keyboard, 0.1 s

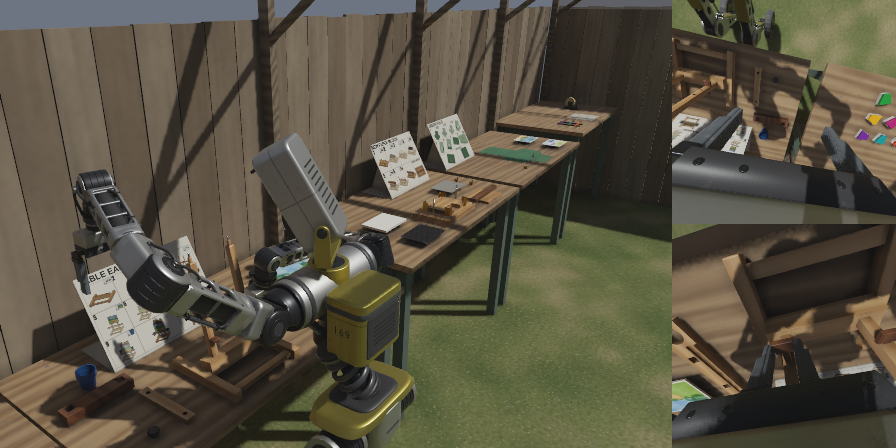R -242 896 1461, -21 97 15, -60 0 -80, 27. L -489 559 1067, 0 100 0, -61 0 -79, 110. Base. Camera 1036, 0 38 93, 100 0 0

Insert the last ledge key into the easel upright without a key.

R> a2 w1 x10
